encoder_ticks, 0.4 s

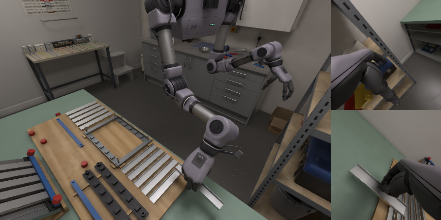R joints 19 1 72 -36 -85 75, 518 -382 98, -6 -2 -100, 25 -97 0, 0, tips 15 40 124, 21 53 125, 5 52 125, -12 41 57, -27 38 53. L joints -5 -4 131 -3 -89 -2, 410 260 214, 0 0 -100, -100 0 0, 96, tips 15 12 123, 26 -105 124, 5 -106 125, -16 -106 122, -40 -102 103. Torso joints 655. Base. Camera 693 -636 634, -66 46 -60, 56 83 2
2263,2059,2866,1639,1086,2905,0,15,40,124,21,53,125,5,52,125,-12,41,57,-27,38,53,1992,2007,3541,2018,1032,2022,96,15,12,123,26,-105,124,5,-106,125,-16,-106,122,-40,-102,103,655,0,0,2048

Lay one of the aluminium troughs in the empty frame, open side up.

2131,2084,3052,1708,1158,2717,0,16,48,121,21,49,123,5,48,123,-12,42,56,-27,40,51,1993,2007,3541,2018,1032,2021,96,15,12,123,26,-105,124,5,-106,125,-16,-106,122,-40,-102,103,655,0,0,2048
